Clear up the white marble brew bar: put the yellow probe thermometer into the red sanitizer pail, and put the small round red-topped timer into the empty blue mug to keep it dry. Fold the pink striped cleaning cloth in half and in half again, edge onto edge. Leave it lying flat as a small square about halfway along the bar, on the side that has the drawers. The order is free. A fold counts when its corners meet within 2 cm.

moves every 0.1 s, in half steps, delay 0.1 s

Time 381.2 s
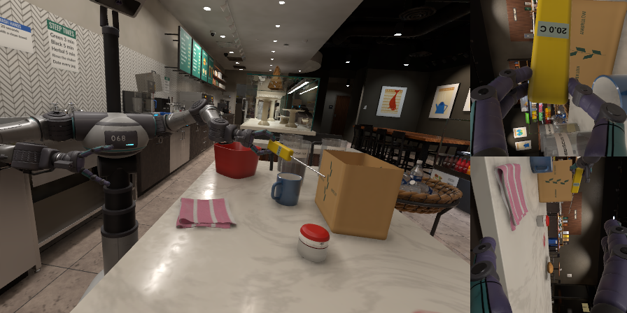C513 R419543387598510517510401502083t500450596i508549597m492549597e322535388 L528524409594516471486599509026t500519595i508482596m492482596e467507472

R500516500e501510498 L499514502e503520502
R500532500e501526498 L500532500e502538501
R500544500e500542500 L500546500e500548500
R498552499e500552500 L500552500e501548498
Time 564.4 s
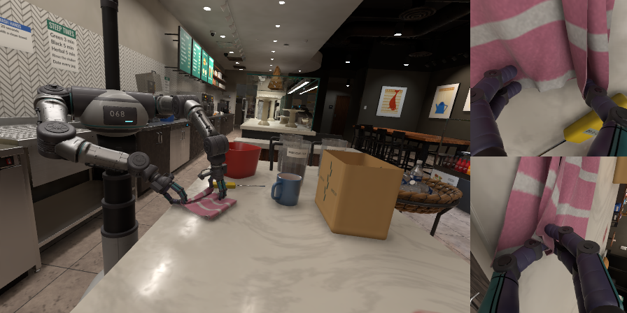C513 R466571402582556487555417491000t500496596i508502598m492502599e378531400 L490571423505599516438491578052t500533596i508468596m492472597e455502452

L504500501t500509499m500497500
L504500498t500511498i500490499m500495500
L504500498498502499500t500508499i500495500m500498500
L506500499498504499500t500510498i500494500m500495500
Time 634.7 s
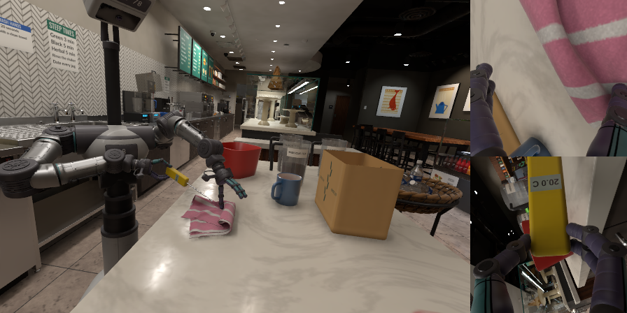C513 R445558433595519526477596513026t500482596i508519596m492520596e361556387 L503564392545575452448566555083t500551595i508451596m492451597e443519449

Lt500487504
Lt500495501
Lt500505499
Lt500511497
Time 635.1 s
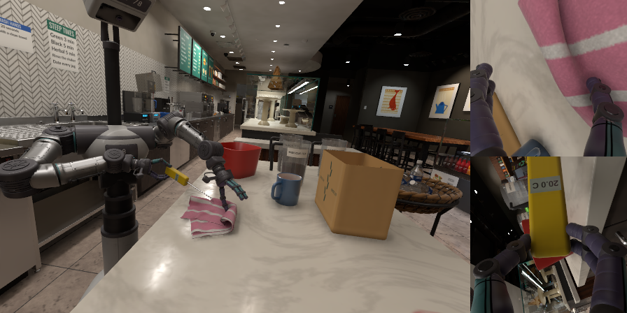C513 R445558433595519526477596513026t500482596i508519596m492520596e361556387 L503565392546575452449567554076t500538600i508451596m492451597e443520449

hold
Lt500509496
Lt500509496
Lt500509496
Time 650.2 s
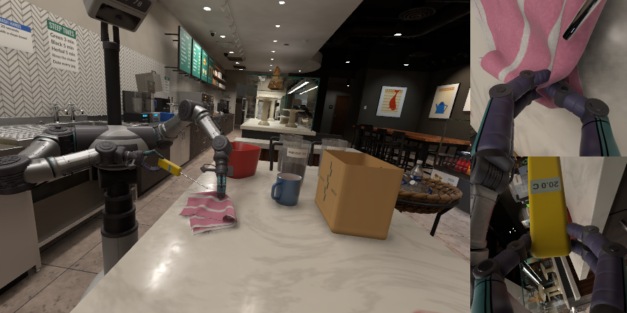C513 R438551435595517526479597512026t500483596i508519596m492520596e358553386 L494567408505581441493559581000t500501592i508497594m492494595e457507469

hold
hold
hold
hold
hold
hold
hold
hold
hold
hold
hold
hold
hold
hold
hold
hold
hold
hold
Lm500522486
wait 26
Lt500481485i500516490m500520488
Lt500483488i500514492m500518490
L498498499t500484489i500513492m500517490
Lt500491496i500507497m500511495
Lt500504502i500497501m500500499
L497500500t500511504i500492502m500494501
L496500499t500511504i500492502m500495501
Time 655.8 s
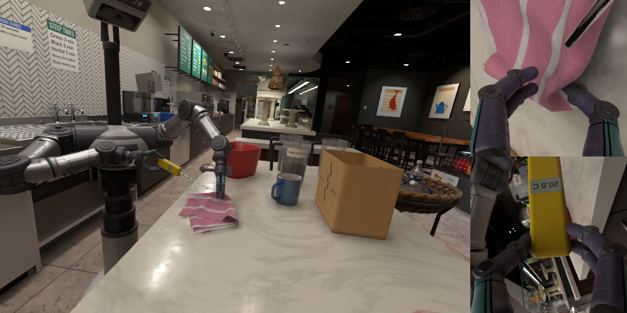C513 R438551435595517526479597512026t500483596i508519596m492520596e358553386 L493567408505581441493559581018t500515596i508486597m492486597e457507469

hold
L498500499t500502500i500497500m500497500
hold
Li500498500
Lm500499500
Lt500503500i500498500m500498500
L498498499i500497500m500497500
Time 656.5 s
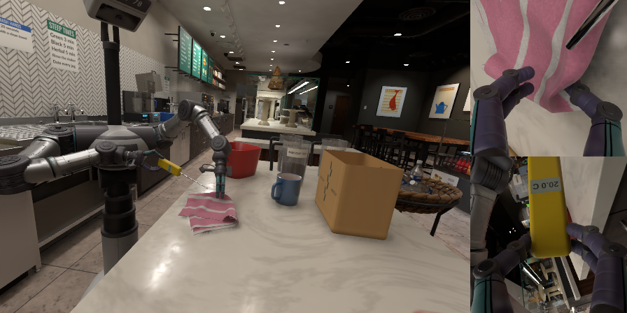C513 R438551435595517526479597512026t500483596i508519596m492520596e358553386 L493567408505581441493559581023t500517596i508483597m492483597e457507469

Lm500498500
L498498499t500504500i500496500m500496500
L498500499
hold
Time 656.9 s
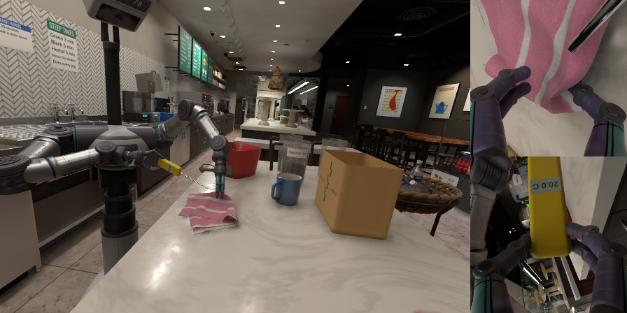C513 R438551435595517526479597512026t500483596i508519596m492520596e358553386 L492567407505581441493559581030t500521596i508480597m492480597e457507469

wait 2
Lt500502500i500498500m500498500
L497498500
L499496502i500498500m500498500
L498490506
L499482512t500502500i500498500m500498500
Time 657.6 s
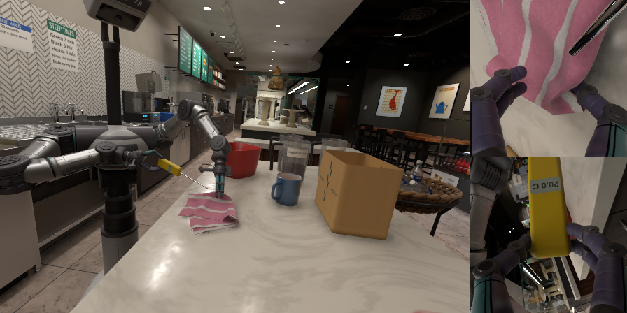C513 R438551435595517526479597512026t500483596i508519596m492520596e358553386 L492567408505581441493559581036t500524596i508477597m492477597e456506469

L498474516
L499470519t500502500i500498500m500498500
L499468519
L499470519t500502500i500498500m500498500
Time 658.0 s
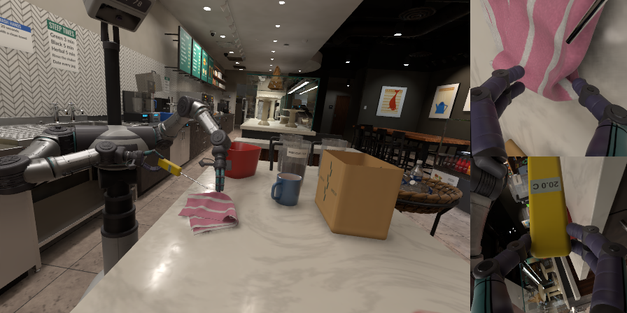C513 R438551435595517526479597512026t500483596i508519596m492520596e358553386 L492561411505581441493559581039t500526596i508475597m492475597e455502473

L498476516t500501500
L499482512m500499500
hold
hold
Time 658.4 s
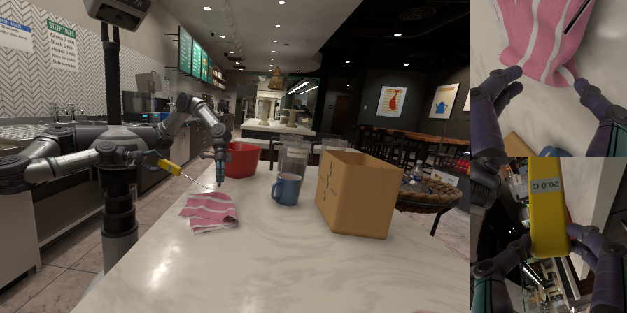C513 R438551435595517526479597512026t500483596i508519596m492520596e358553386 L492557414505581441493559581042t500527596i508474597m492474597e454499475

hold
L507488518498496499500
L518476536496490499500t500501500
L527466552491484499500
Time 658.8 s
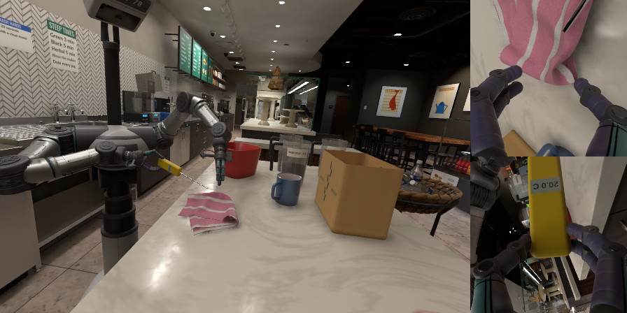C513 R438552435595517526479597512026t500483596i508519596m492520596e358553386 L492556415506581441492559580042t500527596i508474597m492474597e453498476

R500498500498500499500 L531460562490480497500i500499500m500499500
R502496497492496501500 L533458566490478497500
R506494495485490504500 L535458568490478497500
R509490494478484506500 L535456568490480497500e486480547
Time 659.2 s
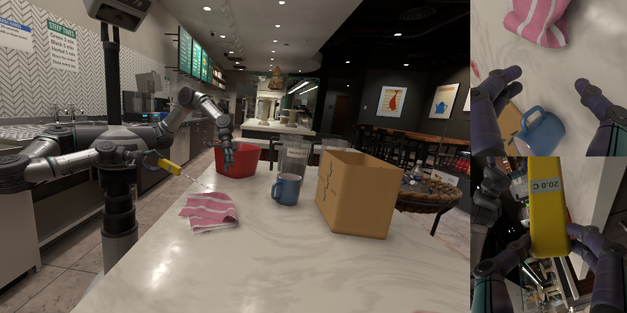C513 R438551435594519527479597507026t500483596i508519596m492520596e358549385 L499547429517576437482565573043t500527596i508473597m492473597e452492490

R510488493474482506500 L531458562491482496500
R506492492482488504500e498474499 L519474539494488498500
Re502524501 L507492515e497498510
Re505546504 Le497504500
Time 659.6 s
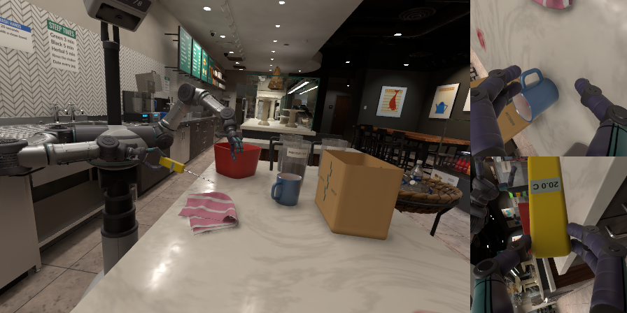C513 R440549434591526533475597491026t500483596i508519596m492520596e358544384 L505540440525571435475570567043t500527596i508473597m492473597e450489496

Re505550506
R502496501497498500500e505536506 L504492508498498499500t500501500m500499500
R506496499485490504500e506486499 L516478532494490498500
R511496495474484506500 L527466552492484497500
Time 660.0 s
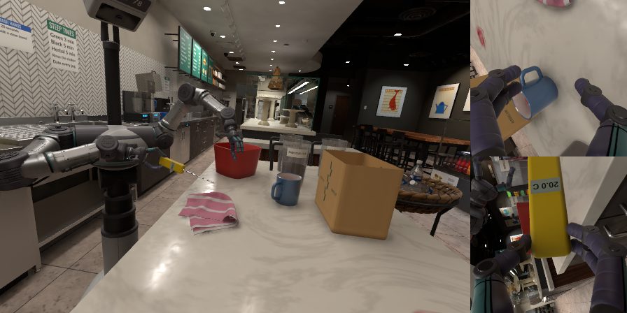C513 R440549434590527534475596489026t500483596i508519596m492520596e359549385 L505539441527571435474571566044t500528596i508473597m492473597e449489498

R514496495469484505500 L527466554492482497500
R515496496469484505500 L520474540494486498500
R518500499466486505500 L510486520
R520504500465490504500
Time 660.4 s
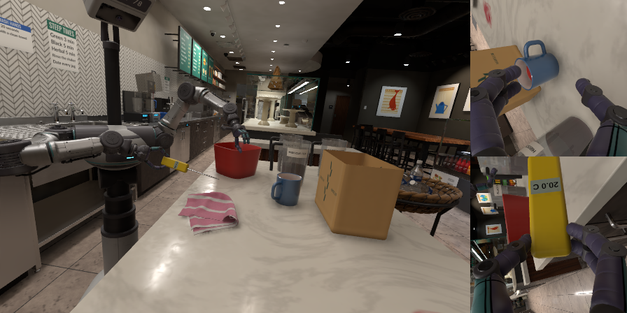C513 R443549433585539537474590465026t500483596i508519596m492520596e362537386 L510533451535567435469574559044t500528596i508473597m492472597e447489503

R523506502465492504500
R526508502465492504500
R528512503465490504500
R529514504465490504500
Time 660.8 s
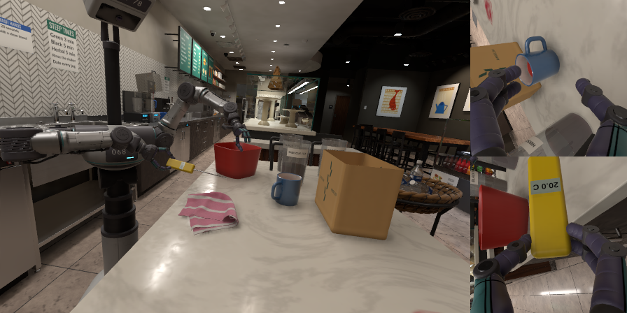C513 R448551433582548532475579444026t500483596i508519596m492520596e367532388 L510533451535567435469574559044t500528596i508473597m492472597e447488503

R528512506465490504500
R525512506465492504500
R524510505465492504500
R524510505465490504500
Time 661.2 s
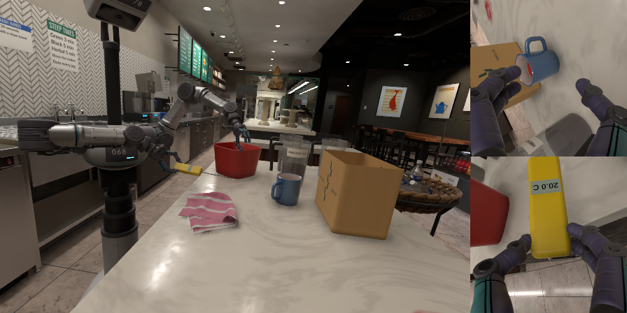C513 R454554434578559522478558422026t500483596i508519596m492520596e376525394 L510533451535567435469574559044t500528596i508473597m492472597e447488503

R524512505465490504500
R525512503465492504500
R525512503465492504500
R524510505466490502500
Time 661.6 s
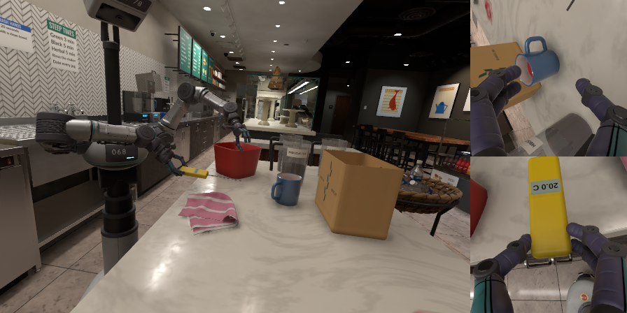C513 R459557435575565513482538409026t500483596i508519596m492520596e381523398 L510533451535567435469574559044t500528596i508473597m492472597e447488503

R522510507466490502500
R521512505465490504500
R518514503465492504500e524498528
R516514502470494503500e522510521
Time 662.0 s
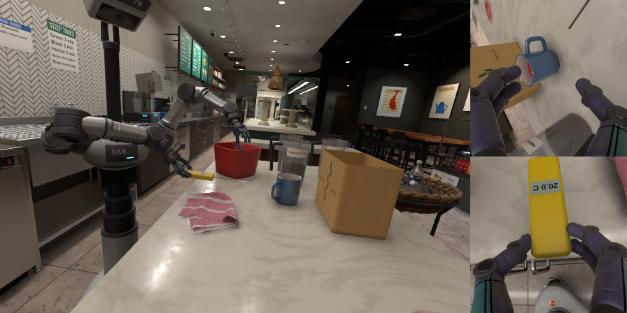C513 R464560436573568499489510401026t500483596i508519597m492520596e388520407 L511533451535567435469574559044t500528596i508473597m492472597e447489503

R513518502484496501500
R510518503
R506520502
R504522501
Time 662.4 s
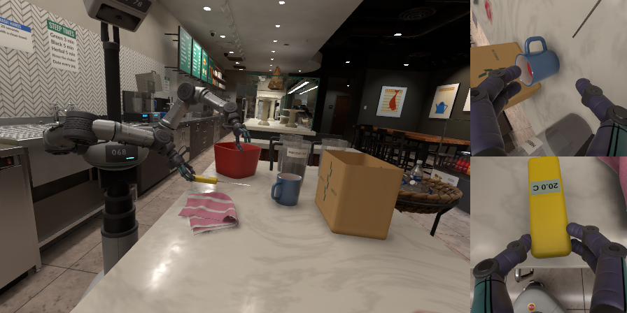C513 R467563436573569494492500400026t500483596i508519597m492520596e390523408 L510533451535567435469574559044t500528596i508473597m492472597e447489503

R503522500
R503522500
R502522501
R502520501
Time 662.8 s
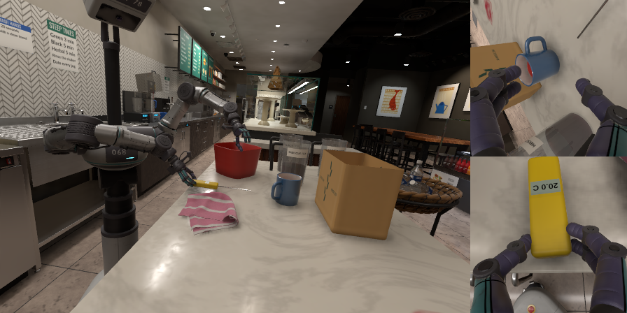C513 R468568436573569494492500400026t500483596i508519597m492520596e391525409 L510533451535567435469574559044t500528596i508473597m492472597e447489503

R501516498
R501512498
hold
hold
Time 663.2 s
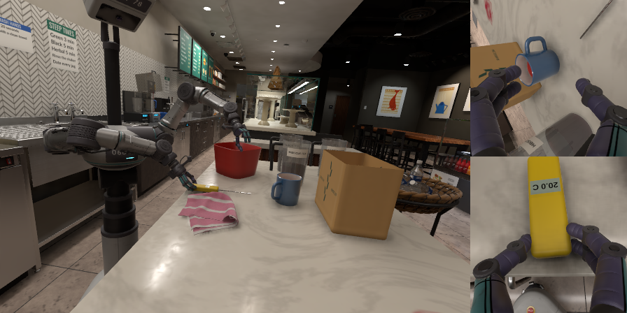C513 R468572436573568494492500400026t500483596i508519596m492520596e392528409 L510533451535567435469574559044t500528596i508473597m492472597e447489503

hold
R500500500
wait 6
Rt500531481i500469483
Rt500526487i500473487m500488497
R500502500t500520491i500477491m500492498
Rt500510497i500489497m500496499
Rt500499500i500499500m500500501
Ri500501500m500501500
hold
Rt500501500i500501500m500502500
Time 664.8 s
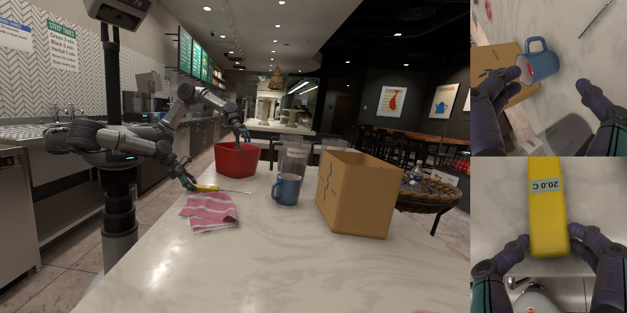C513 R468572436573568494492500400031t500479596i508522597m492521596e392528409 L510533451535567435469574559044t500528596i508473597m492472597e447489503

Rt500499500i500502500m500503501
Rm500504501
Rm500505501
Rt500499499
Rt500501500i500499500
Rt500496500i500503500m500510501
Rm500512501
Rt500496500m500513501
Rm500512500
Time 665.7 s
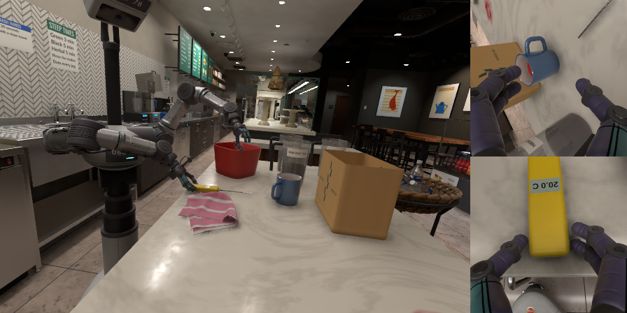C513 R468572436573568494492500400036t500476596i508524597m492523596e392528409 L510533451535567435469574559044t500528596i508473597m492472597e447489503

Rm500511500
Rt500498500m500510500
Rt500497500i500502500m500509500
Rt500498500
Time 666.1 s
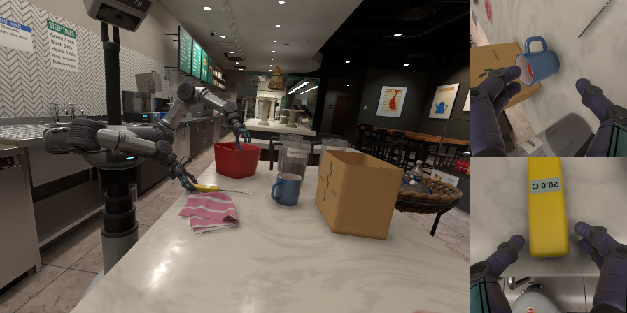C513 R468572436573568494492500400044t500473596i508526597m492531597e392528409 L510533451535567435469574559044t500528596i508473597m492472597e447489503

R496498499
R487490501
R480482500m500501500
R474476501m500493500
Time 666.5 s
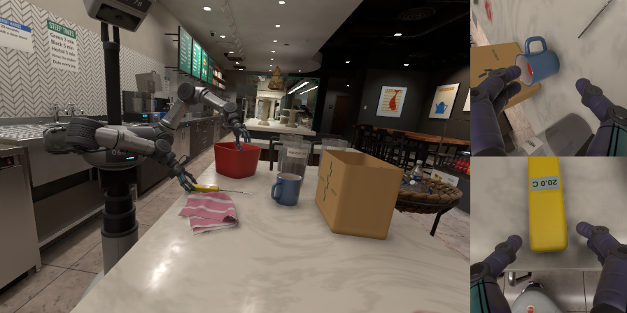C513 R466571436573568494492500400049t500472596i508527597m492537597e392527408 L511533451535567435469574559044t500528596i508473597m492472597e447489503

R474476501m500491500
R477478498m500499500
R479482492493494500500m500499500
R479486485481486499500t500501500i500499500m500497500
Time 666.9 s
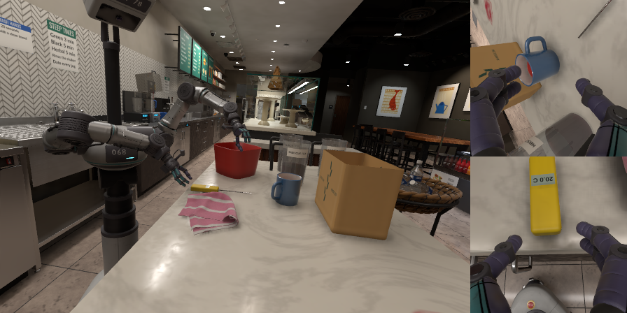C513 R461565435573568494493498400046t500472596i508527597m492532597e387522405 L510533451535567435469574559044t500528596i508473597m492472597e447489503

R481492479472480497500m500495500
R484496474469478495500i500498500m500495500
R487498471469478495500t500504500i500497500m500498500
R488500469468478496500t500500501i500499500
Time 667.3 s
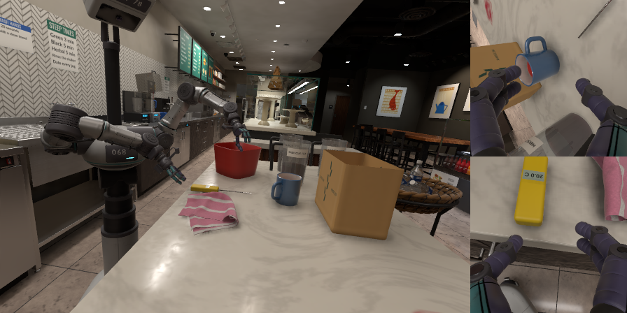C513 R457564430576564491508477403042t500474596i508526597m492527597e383519402 L510533451535567435469574559044t500528596i508473597m492472597e447489503

R488500469468478496500t500501500m500499500
R488500469469478495500i500499500
R488500469469478495500t500501500
R488500469469478495500t500506499i500496500m500496500
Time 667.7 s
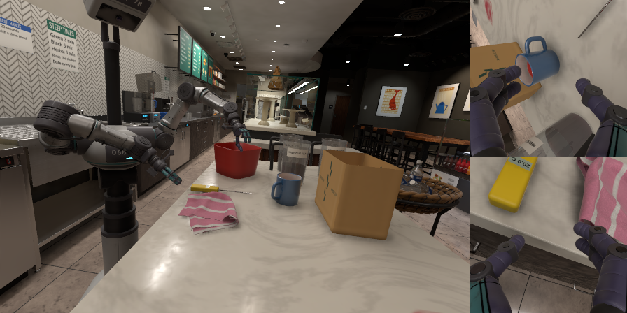C513 R455564423580559490522455414040t500475596i508525597m492527597e378517399 L510533451535567435469574559044t500528596i508473597m492472597e447489503

R487498471469478495500t500501500i500499500m500498500
R487498471468478496500t500503500i500497500m500497500
R488500469468478496500t500499500i500501500
R488500469471478496500i500499500m500499500e476506482
